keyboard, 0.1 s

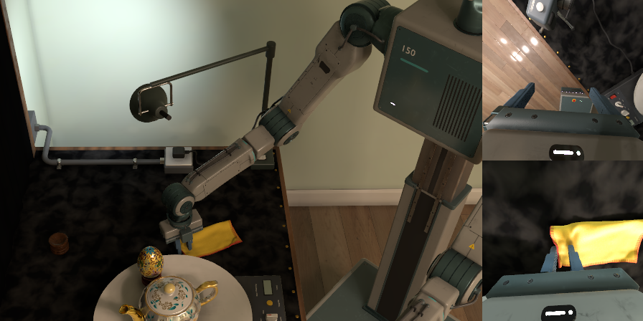R -80 1530 1246, 7 100 3, 89 -8 45, 21. L 284 1307 616, 0 100 0, -75 0 66, 110. Camera 1543, 4 69 73, 100 -6 0

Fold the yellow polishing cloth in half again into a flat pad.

R> l1 x3
